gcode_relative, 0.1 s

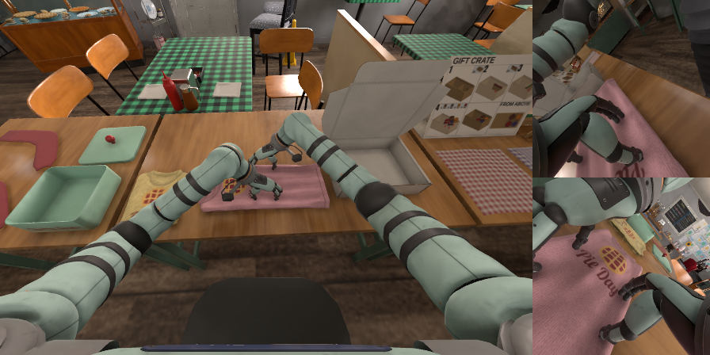R 545 9 27, 0 0 -100, -4 100 0, 56, tips 13 5 104, 17 74 105, 3 73 105. L 423 3 27, 0 0 -100, -4 100 0, 55, tips 13 -5 104, 18 -74 106, 4 -73 105. Base. Head 0 47. Camera 145 0 543, 57 0 -82, 0 -100 0

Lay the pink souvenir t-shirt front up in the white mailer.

T1 G91 G1 X0.0 Y0.0 Z0.0 A0.0 B0.0 C0.0 S56.3
T2 G91 G1 X-0.3 Y0.2 Z-0.9 A0.0 B0.0 C0.0 S55.7
